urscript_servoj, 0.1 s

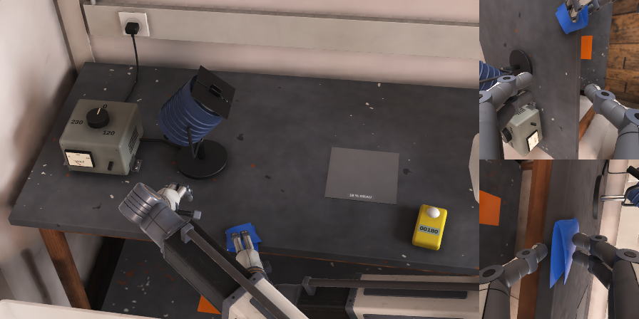R joints -36 69 92 -74 -53 98, 643 29 5, 84 -34 -43, 40 -16 90, 28, tips 0 -22 144, 12 23 146, -12 23 146. L joints 10 99 145 32 -82 -62, 689 152 182, 36 -46 -81, -50 64 -59, 60, tips 0 39 146, 12 -38 147, -12 -38 147. Torso joints 664. Camera -282 581 1453, 59 -36 -73, -57 -82 -6
servoj([-0.6277, 1.2053, 0.092, -1.2832, -0.9252, 1.7113]) # right
rq_move(198) # right
set_thumb([0.000, -0.022, 0.144]) # right
set_index([0.012, 0.023, 0.146]) # right
set_middle([-0.012, 0.023, 0.146]) # right
servoj([0.1705, 1.7272, 0.145, 0.5500, -1.4261, -1.0735]) # left
rq_move(133) # left
set_thumb([0.000, 0.039, 0.146]) # left
set_index([0.012, -0.038, 0.147]) # left
set_middle([-0.012, -0.038, 0.147]) # left
set_torso([0.664])

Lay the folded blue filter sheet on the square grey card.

servoj([-0.6219, 1.2061, 0.095, -1.2842, -0.9196, 1.7090]) # right
rq_move(210) # right
set_thumb([0.000, -0.017, 0.143]) # right
set_index([0.012, 0.019, 0.145]) # right
set_middle([-0.012, 0.019, 0.145]) # right
